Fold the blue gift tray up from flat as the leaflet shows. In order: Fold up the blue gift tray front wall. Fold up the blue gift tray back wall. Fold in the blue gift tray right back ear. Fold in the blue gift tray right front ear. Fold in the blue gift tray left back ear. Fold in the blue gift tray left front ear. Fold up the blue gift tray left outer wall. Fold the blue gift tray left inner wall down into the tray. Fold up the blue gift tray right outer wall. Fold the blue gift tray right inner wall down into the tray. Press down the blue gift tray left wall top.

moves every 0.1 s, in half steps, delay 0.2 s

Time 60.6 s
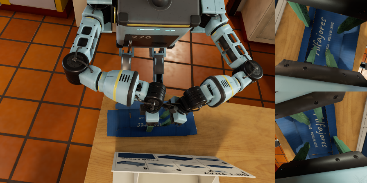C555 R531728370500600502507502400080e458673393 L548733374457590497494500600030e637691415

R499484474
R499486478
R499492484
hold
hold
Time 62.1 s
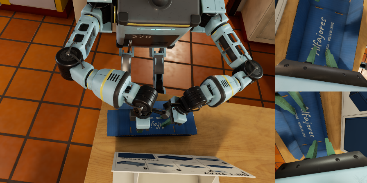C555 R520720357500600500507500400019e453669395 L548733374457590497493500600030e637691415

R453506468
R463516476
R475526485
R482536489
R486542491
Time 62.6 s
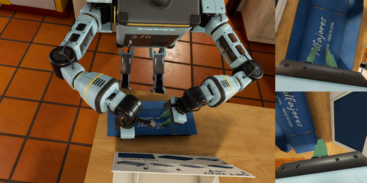C555 R507721348501600500507500400000e447670396 L548733374457590497493500600030e637691415

R490536494e496510502
R492528496
R498514496
hold
hold
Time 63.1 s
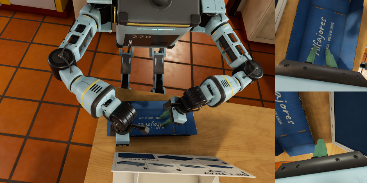C555 R504729346501600500507500400000e445673397 L548733374457590497493500600030e637690415

R500502498
hold
R500504506
R499506514
R497508524
R499508528
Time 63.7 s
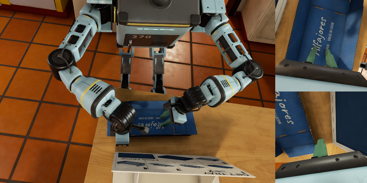C555 R503730347500600500507500400000e445674397 L548733374457590497493500600030e637690415

R503508528
R509506526
R515506525
R521506523
R521506523
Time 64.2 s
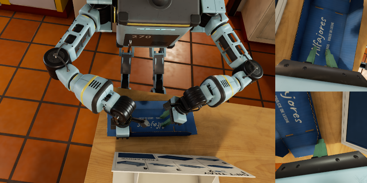C555 R504731355500600499507499400000e440675399 L548733374457590497493500600030e637690415

R521506523
R523506523
R523506521e510496494
R523506515
R524506507502500500500
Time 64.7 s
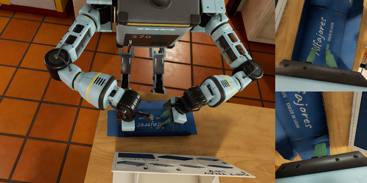C555 R509732361500600499507499400000e441675398 L548733374457590497493500600030e637690415

R526504501
R524502497 L502524500
R522500493
R521500487 L502526500
R519500485
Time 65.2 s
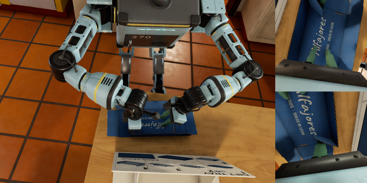C555 R515732363500600500507500400000e445675397 L548733374457590497493500600030e637691415

R513500485
R506500490
hold
hold
hold
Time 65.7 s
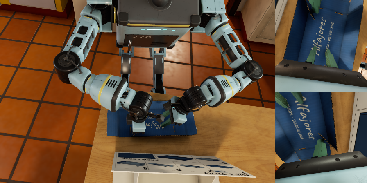C555 R519732360500600500507500400000e450675395 L548733374457590497493500600030e637691415

R492500502
R484498505
R474498509
R463500512
R455500516
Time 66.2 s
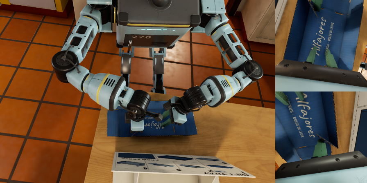C555 R516731362500600500507500400000e448675396 L548733374457590497493500600030e637691415

R449500518
R447502520e449494524
R447502524
R451502530
R458502538
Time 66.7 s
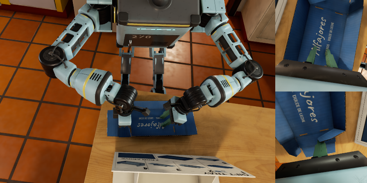C555 R503731366500600500507500400000e436675400 L548733374457590497493500600030e637691415

R462500546
R466502550
R476504553
R483504555
R491504556e477496517
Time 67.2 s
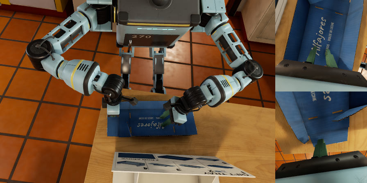C555 R493731378500600499507499400000e423675408 L548733374457590497493500600030e637690415

R499504554
R506504544
R513502533
R521502517
R530500505
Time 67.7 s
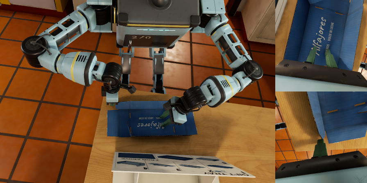C555 R492732393500600499507499400000e417675412 L548733374457590497493500600030e637691415

R522500499
hold
hold
hold
R506500490
R515500483
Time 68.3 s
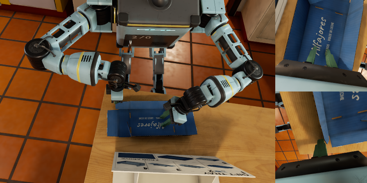C555 R496732394500600500507500400000e420675410 L548733374457590497493500600030e637691415

R521500473
R526502467
R523504469
R525508473
R523510477 L500524500
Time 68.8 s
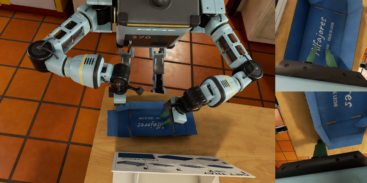C555 R499731390500600500507500400000e424675407 L548733374457590497493500600030e637691415

R521510479
R521508477e525496487
R523506475
R521504475
R519504481 L502526500
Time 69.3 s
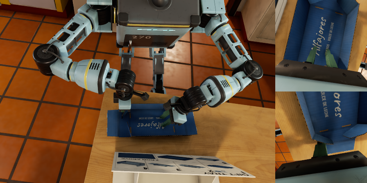C555 R505731383500600500507500400000e430675403 L548733374457590497493500600030e637691415

R523502485
R524500491
R524500495
R522502499
R522502505
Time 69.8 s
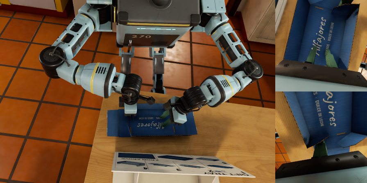C555 R511732379500600500507500400000e437675400 L548733374457590497493500600030e637690415

R522502509
R520500511
R513500513
R508500506
R502502500
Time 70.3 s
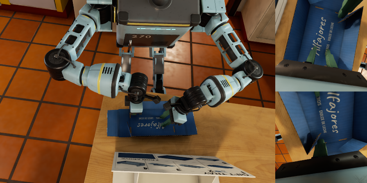C555 R517732381500600500507500400000e441676398 L548733374457590497493500600030e637690415

R500502498
hold
hold
R505502488 L504514500500498494495
R511500478 L506500500500498492490
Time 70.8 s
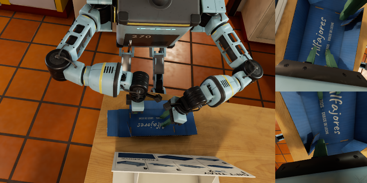C555 R517731383500600500507500400000e442676398 L548733374457590497493500600030e637690415

R520498467 L512476499500500490500
R524498461 L516452495501500488495
R520500463 L518448495501500486500
R515502469e520494493 L518464493501500484497
R511502480498500492500 L523480485503500484500
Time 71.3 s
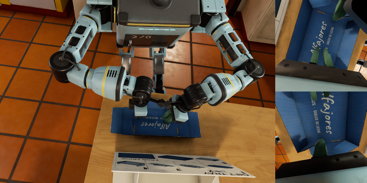C555 R521731376500600500507500400000e447676397 L550728374463593497493500600015e637686413

R506502490499500484514 L529494475503500482500
R502502496501500478509 L538500464501500480500
R502504498501500474509 L546500454501500478496
R502504500501500470500 L550500448501500478500
R502506500501500468515 L551498446501500478500
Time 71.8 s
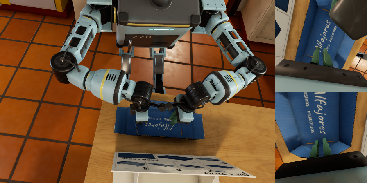C555 R524732372510600500507500400011e446677397 L558723369479598499493499600012e634680410

R502508502501500470500 L549500446501500480500
R502508502501500472507 L542500450499500484494
R502504500501500478500 L534500462499500488500
R502502500501500486500 L521498475500500490500
R502502500 L511498486
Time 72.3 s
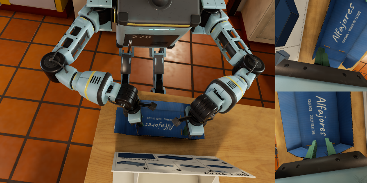C555 R524733372536593502507499400030e434684403 L571723355497600501493499600000e628675407

hold
hold
hold
hold
hold
R500500502
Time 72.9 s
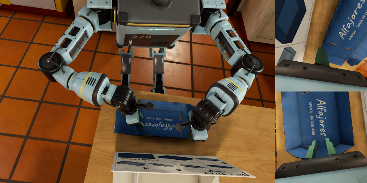C555 R525733372542591502507499400030e432686404 L574723352501600501493499600000e626674406

hold
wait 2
R500504500
R500510500
R500514500
R500518500 L500502500
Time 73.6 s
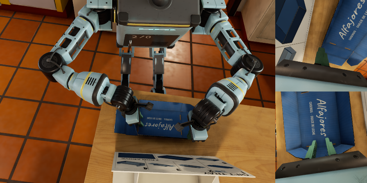C555 R525734372542591502507499400030e432686404 L574723352501600501493499600000e626674406

R500520500
R500522500502500500500
hold
hold
hold
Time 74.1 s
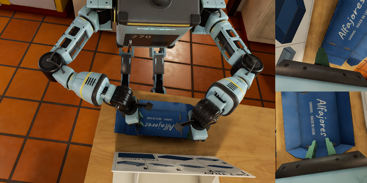C555 R525734372543590503507500400030e432687404 L574723352501600501493499600000e626674406

R500524500
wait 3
R500522500
hold
hold
R500518500 L504500492500504500500
R500510500 L507500488498506500500
R500500500 L511500482498510502500e502490500
R502492500 L515498481500512502500
R502486500 L517496485500512500500
R504486500 L513500489500508500500
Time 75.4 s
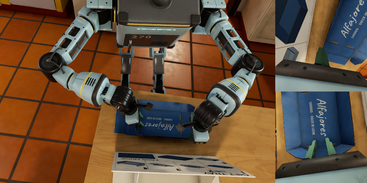C555 R525733372542591503507500400030e432687404 L576723349500600500498500600000e626673407

R508492500500502500500 L510504492500504500500
R516498501500504500500 L506512494
R526500503500506500500 L506520496
R534500504500510500500 L506524498
R536502502500510500500 L506524498
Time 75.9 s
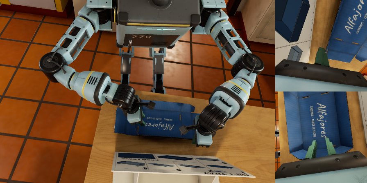C555 R527731372542591502505500400030e434686403 L578724347500600500503500600000e626673407

R532504499500508500500 L506524498
R524506499500508500500 L504520498
R516506501 L502514500
R508502502500502500500
R504500500 L500504500
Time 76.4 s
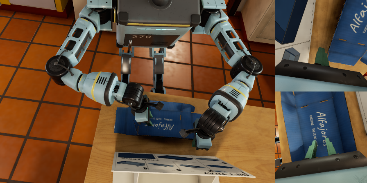C555 R535732373542591499497500400030e440687401 L580730346500600500503500600000e627676407

hold
hold
hold
R498506500
R498512500
R500516500
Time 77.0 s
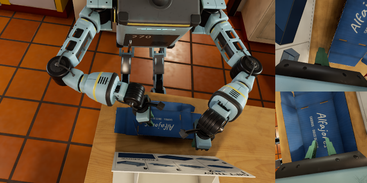C555 R536732373542591499497500400030e441687400 L580730346500600500503500600000e627677407

R500514500
R500518500 L500500500
R500520500
R500522500
hold
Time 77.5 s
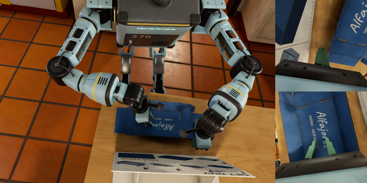C555 R536734373543590498497499400030e440688401 L580730346500600500503500600000e627676407

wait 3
R500524500
hold
hold
L504502508
L505504518
L507506530
L504506536
L499504532
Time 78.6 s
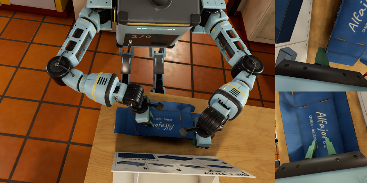C555 R536734373543590498497499400030e440688401 L580730349500600500503500600000e629677408

L491502526
L483502525502500502500
L481504525e506498500
L481504525
L481504523
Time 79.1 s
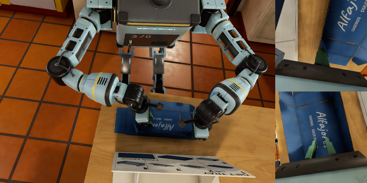C555 R536734373543590498497499400030e440688401 L579731357500600500503500600000e634678410

L481502521
L481502517
L480502509
L478502503
L476502501
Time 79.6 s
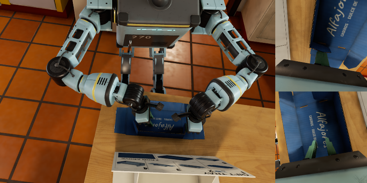C555 R536734373543590498497499400030e440689401 L573731364499600500503500600000e635678410

L476502499
L476502493
L477502487
L481502485
L487502485
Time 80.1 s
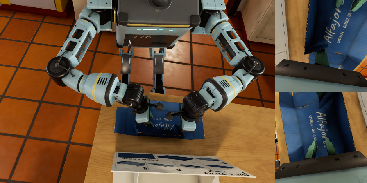C555 R536734373543590498497499400030e440689401 L567731364499600500503500600000e630679408

L492500490
hold
hold
L500502498
hold
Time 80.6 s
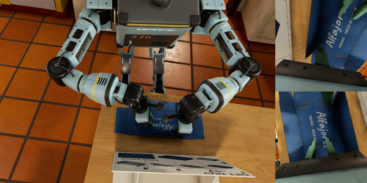C555 R536734373543590498497499400030e440689401 L564731362499600500503500600000e626679407

hold
L500504496
hold
L500504496
hold
hold
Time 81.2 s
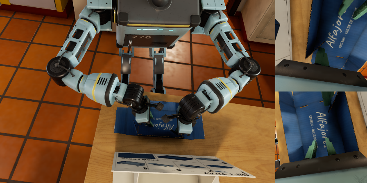C555 R536734373543590498497499400030e440689401 L564731361499600500503500600000e626679407

hold
L508502502
L518500507
L530498509
L539498512
